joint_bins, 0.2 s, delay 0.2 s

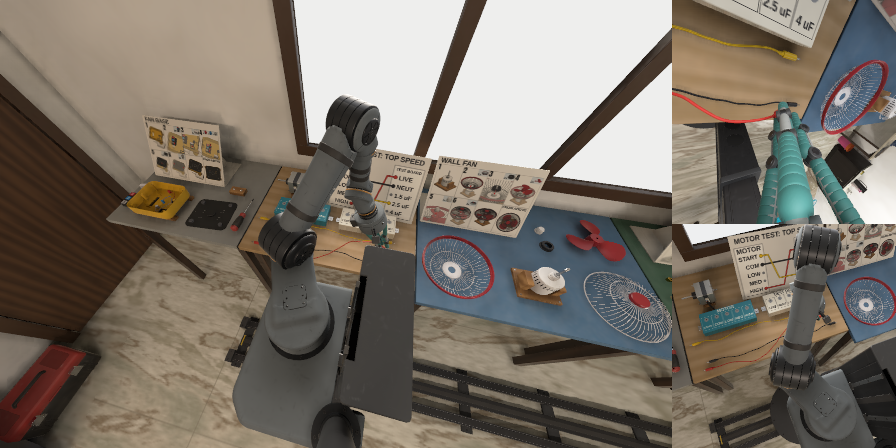R joints 66 54 41 136 -118 25 15, -125 -369 102, -40 1 -92, -47 -86 19, 15. Torso joints 852. Base. Head -77 54. Camera -43 98 856, 13 -57 -81, -98 -22 0

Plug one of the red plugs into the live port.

166 75 120 128 209 117 66 0 128 128 128 128 128 128
